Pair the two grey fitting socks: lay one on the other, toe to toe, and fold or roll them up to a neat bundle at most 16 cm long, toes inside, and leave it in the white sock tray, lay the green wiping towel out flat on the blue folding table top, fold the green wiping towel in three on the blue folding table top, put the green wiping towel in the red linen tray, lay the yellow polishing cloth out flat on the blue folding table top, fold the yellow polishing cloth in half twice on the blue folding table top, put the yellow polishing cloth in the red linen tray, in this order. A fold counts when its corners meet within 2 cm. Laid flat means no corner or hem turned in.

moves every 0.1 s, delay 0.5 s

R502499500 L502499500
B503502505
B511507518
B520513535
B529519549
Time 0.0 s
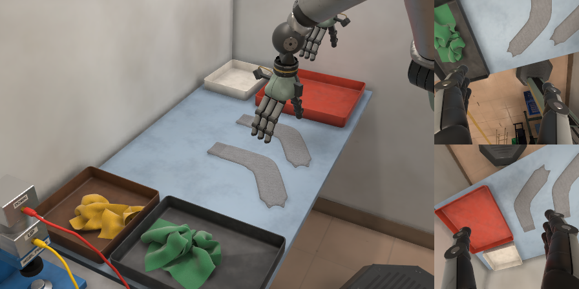C535 R587655614501600500425501434126t500425645i523574647m500574647r477574647e660576620 L537659500500600501575500566126t500576645i523426647m500426647r477426647e583545451

B535524560
B538527565
B537526564
B534523559
B527519549
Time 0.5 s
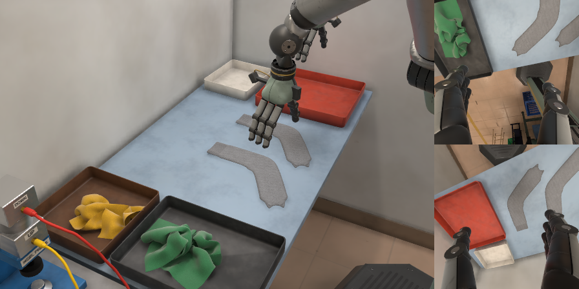C535 R565655606501600500433501426126t500425645i523574647m500574647r477574647e640577620 L529659486499600500567500574126t500576645i523426647m500426647r477426647e579545444

B518513533
B508506515
hold
hold
hold
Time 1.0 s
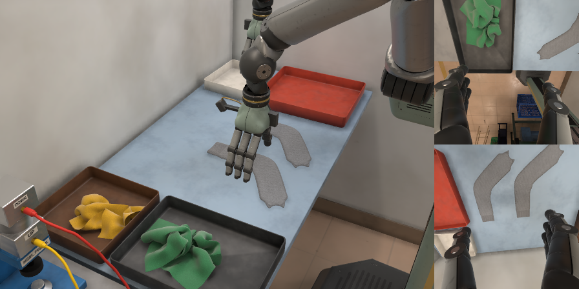C535 R527655583501600501449501414126t500425645i523574647m500574647r477574647e595576612 L515660459500600501551499586126t500576645i523426647m500426647r477426647e575545427

hold
hold
hold
hold
hold
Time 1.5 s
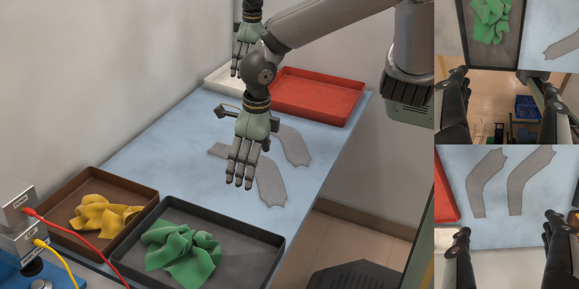C535 R524655581501600501452501412126t500425645i523574647m500574647r477574647e590576611 L516659456499600500548500587126t500576645i523426647m500426647r477426647e575545425

hold
R502504505500496500500t500501500i500499500m500499500r500499500e500498499
R501510509500492500500t500504500i500496500m500496500r500496500e503496501
R503517515500488500500t500508500i500492500m500492500r500492500e505497505
R505521519500485500500t500510500i500490500m500490500r500490500
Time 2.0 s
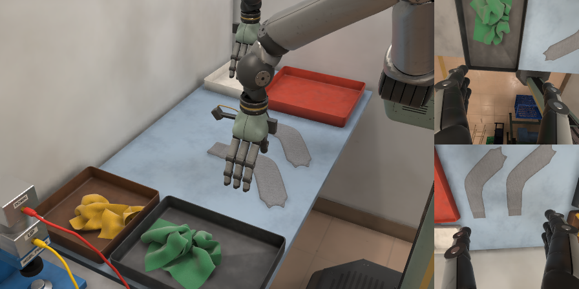C535 R523655580501600501452501412126t500425645i523574647m500574647r477574647e589576611 L515659456500600500548500588126t500576645i523426647m500426647r477426647e575545425

R505523521500483501500t500510500i500490500m500490500r500490500
R503524520500483501500t500508500i500490500m500490500r500490500
R502524519500483500500t500507499i500489499m500489499r500489499
R502524517500483500500t500506499i500489499m500489499r500489499
R503523518500483500500t500506500i500489500m500489500r500489500
